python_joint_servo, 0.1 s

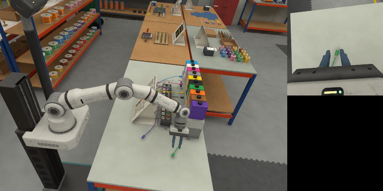R joints -6 65 54 -29 68 111, 772 -32 102, -3 -46 -89, -100 5 1, 29. Torso joints 604. Base. Camera 568 -785 1066, -2 78 -62, 99 8 7
arm.servo_j([-0.098, 1.140, 0.938, -0.515, 1.195, 1.937])
arm.gripper.move(0.029)
torso.move(0.604)
base.move(0.000, 0.000, 0.000)

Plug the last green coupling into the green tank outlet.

arm.servo_j([-0.092, 1.215, 0.808, -0.486, 1.307, 2.029])
